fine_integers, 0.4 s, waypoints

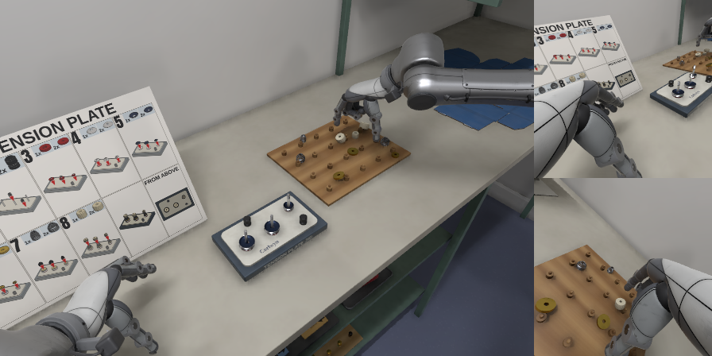R 597 -474 81, 0 0 -100, 100 9 0, 63, tips 10 -4 134, 16 104 135, 6 47 81, -11 43 71. L 532 126 78, -6 -45 -89, -91 40 -14, 104, tips 9 10 133, 25 -112 135, 6 -113 135, -11 -113 131. Base. Camera 189 160 601, 56 -47 -68, -67 -74 -4
59694,-47440,8140,21201,23140,38,6268,972,-355,13403,1614,10367,13528,636,4700,8056,-1056,4325,7088,53199,12639,7822,14855,-23650,5230,10370,877,991,13309,2487,-11246,13485,647,-11256,13531,-1137,-11328,13127,0,0,0

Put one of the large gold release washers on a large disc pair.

59676,-47416,7052,21203,23140,37,3921,1283,1327,12755,1638,8601,12658,666,4641,8112,-1054,4325,7098,53197,12650,7822,14855,-23650,5222,10370,877,991,13309,2492,-11246,13485,647,-11256,13531,-1140,-11329,13127,-2,-1,0
